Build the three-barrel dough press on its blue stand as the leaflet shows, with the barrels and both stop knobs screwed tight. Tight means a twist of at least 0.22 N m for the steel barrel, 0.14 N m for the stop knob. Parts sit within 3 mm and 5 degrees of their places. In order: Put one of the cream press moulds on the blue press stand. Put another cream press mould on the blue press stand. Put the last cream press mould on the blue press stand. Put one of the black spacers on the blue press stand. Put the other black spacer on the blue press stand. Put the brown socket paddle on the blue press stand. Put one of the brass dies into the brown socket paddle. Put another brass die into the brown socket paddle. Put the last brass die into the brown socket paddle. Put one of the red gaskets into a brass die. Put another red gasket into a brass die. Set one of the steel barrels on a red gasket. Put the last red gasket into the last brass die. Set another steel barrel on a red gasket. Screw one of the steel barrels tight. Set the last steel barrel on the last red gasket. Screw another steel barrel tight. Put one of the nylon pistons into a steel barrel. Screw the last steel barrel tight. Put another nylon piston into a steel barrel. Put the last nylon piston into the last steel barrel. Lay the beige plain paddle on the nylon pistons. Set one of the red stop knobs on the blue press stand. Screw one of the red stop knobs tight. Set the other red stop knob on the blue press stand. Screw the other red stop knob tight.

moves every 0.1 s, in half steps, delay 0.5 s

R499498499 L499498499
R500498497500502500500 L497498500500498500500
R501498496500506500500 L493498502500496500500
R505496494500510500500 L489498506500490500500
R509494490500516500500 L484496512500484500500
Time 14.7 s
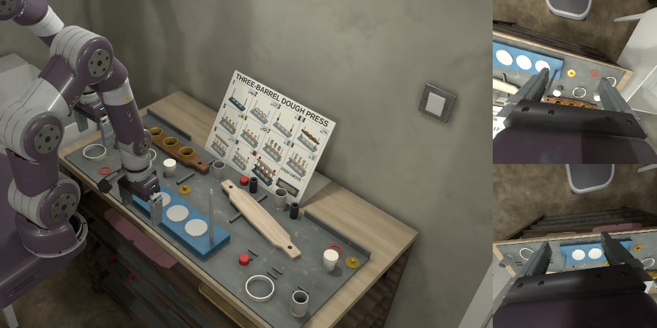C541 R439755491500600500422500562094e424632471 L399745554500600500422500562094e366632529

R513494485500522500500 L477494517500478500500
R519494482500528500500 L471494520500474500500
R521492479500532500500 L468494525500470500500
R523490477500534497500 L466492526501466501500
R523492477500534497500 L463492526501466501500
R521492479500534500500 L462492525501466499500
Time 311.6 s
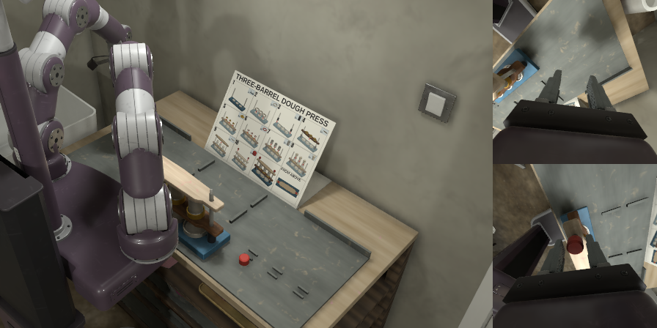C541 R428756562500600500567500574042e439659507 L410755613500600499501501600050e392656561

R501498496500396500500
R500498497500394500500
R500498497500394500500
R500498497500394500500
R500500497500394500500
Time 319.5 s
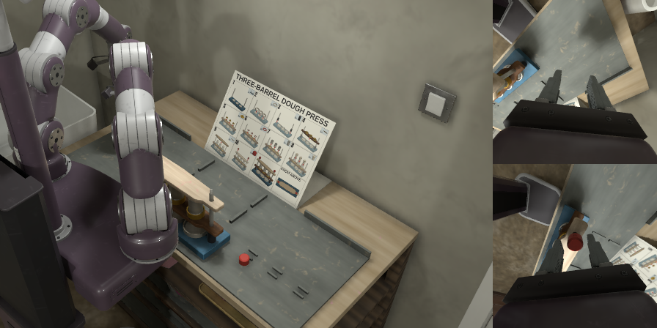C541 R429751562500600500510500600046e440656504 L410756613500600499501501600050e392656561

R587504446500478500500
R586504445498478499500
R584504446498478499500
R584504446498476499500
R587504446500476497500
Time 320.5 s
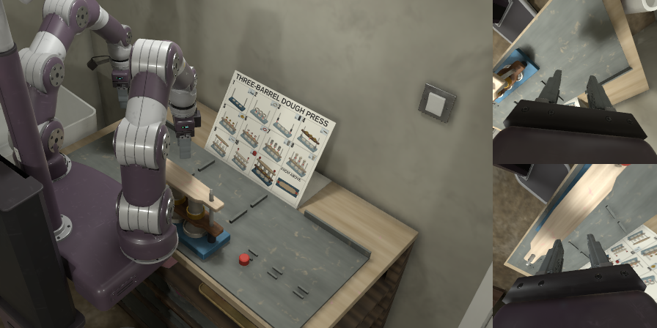C541 R463747542498600500478499598046e455646488 L410755613500600499501501600050e392656561

R572518433497472497495
R572520433498472499500
R572520433500472497500
R572520433500472497500
R569522433498474499500
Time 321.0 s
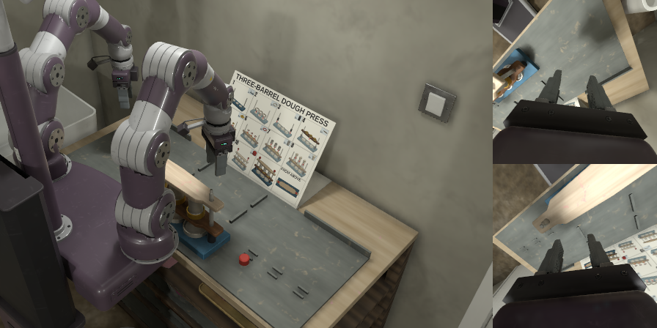C541 R486750527499600501456499590049e463645481 L410755613500600499501501600050e392656561

R553536443497478497500
R535554454498484496500
R512574465
R493586475e547540525 Le500502500
R484588478
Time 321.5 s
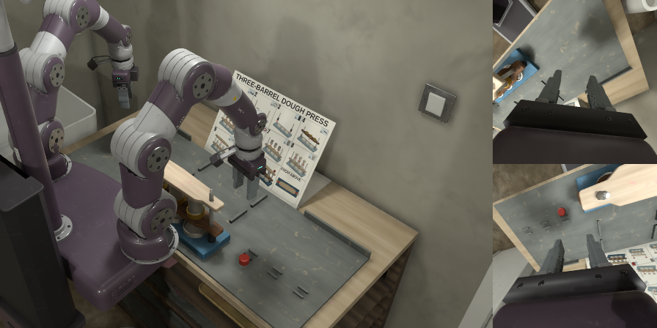C541 R505755510499600501434499575044e472647477 L410755613500600499501501600050e392656561

R487584481
R486576485
R484568491
R480558498
R479550506
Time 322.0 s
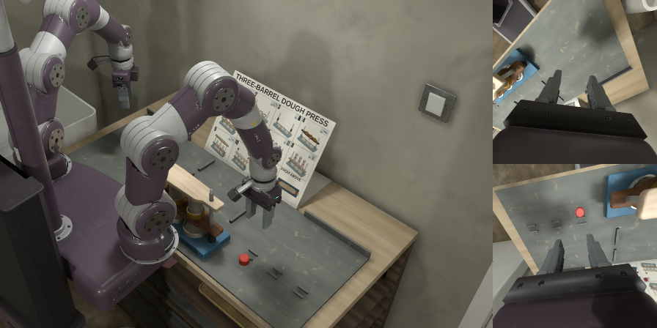C541 R513772499499600500426500567044e484654479 L410755613500600499501501600050e392656561

R482542508
R483536507
R488528505
R490522502
R494516500
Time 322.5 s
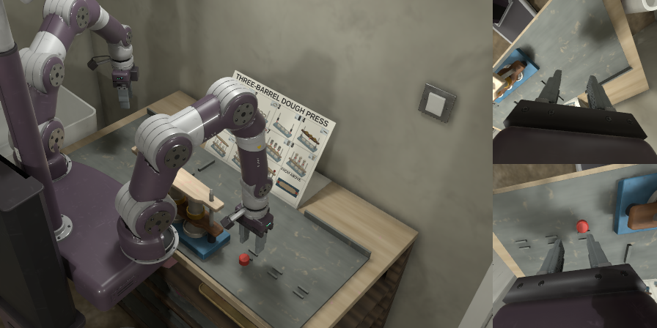C541 R509792496500600499426500567044e493667485 L410755613500600499501501600050e392656561

R497510500
R498504499500498500500
hold
R498498499
hold
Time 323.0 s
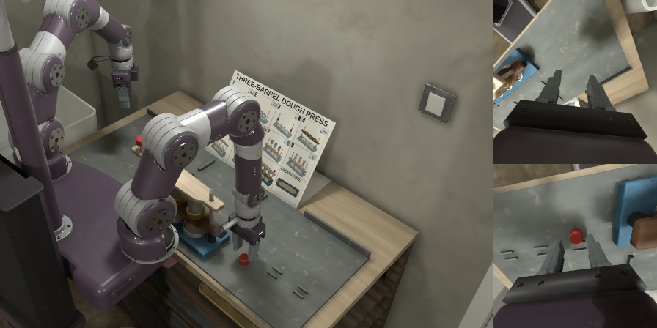C541 R505801498500600500426500567044e495675490 L410755613500600499501501600050e392656561

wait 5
R498502499
R500506500500500500503
R500512500
R498518499500500500495e500518500 Le502502501
R498518499
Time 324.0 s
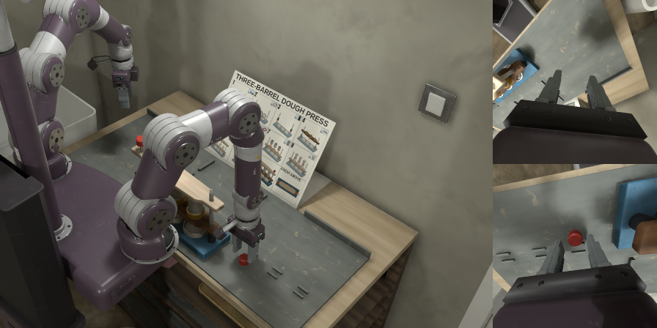C541 R505803498500600500425500566044e495677491 L410755613500600499501501600050e392656561

R498514499
R498512499e498514499 Le502498501
R500510500
R500506500e495510496 Le503500503
R498504499
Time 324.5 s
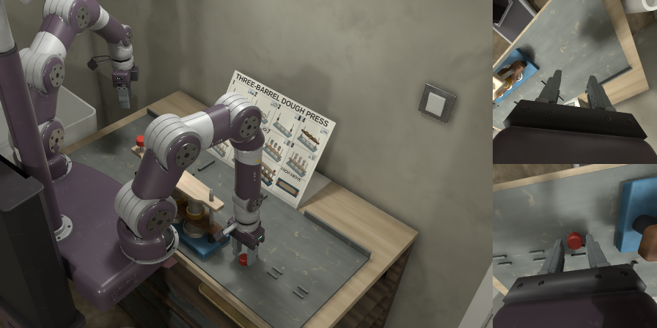C541 R505807499500600499425500566042e496681491 L410756613500600499501501600050e392656561

hold
hold
R498498499500500500482
hold
hold
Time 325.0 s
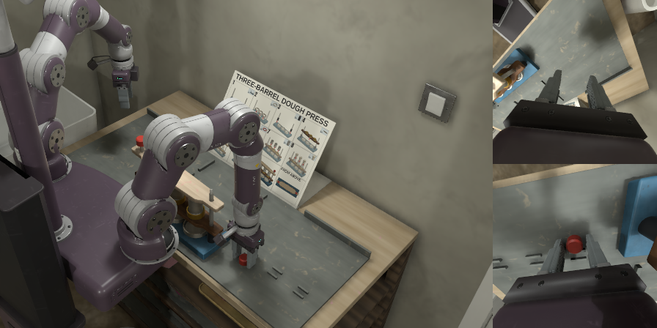C541 R505809499500600499425500566042e495683491 L410755613500600499501501600050e392656561

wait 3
R500492497
R501482496
R504470493
R509458489
R519446482
